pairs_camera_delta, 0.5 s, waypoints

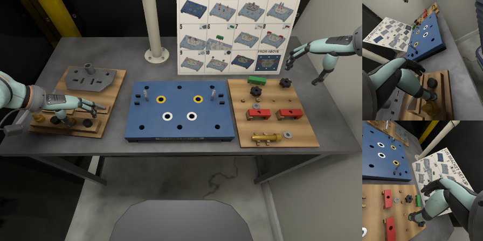R 315 -123 435, 1 50 86, -64 -66 39, 60, tips 13 3 104, 18 76 105, 3 76 105. L -303 -6 511, 0 50 87, -86 44 -26, 56, tips 13 -4 105, 20 -73 105, 5 -72 105. Base. Head 0 50. Camera 509, 0 -50 -87

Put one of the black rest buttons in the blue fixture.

R: position x=+0 y=+0 z=+0 grip=-1 thumb thumb_x=+0 thumb_y=+0 thumb_z=+0 index index_x=+0 index_y=+0 index_z=+0 middle middle_x=+0 middle_y=+0 middle_z=+0 | L: position x=+1 y=+13 z=+21 rotation rx=-0.1 ry=+0.4 rz=-0.2 grip=-16 thumb thumb_x=+0 thumb_y=-9 thumb_z=-1 index index_x=+0 index_y=+12 index_z=+0 middle middle_x=+0 middle_y=+11 middle_z=-1 | base forward=+0 left=+0 turn_left=+0.0
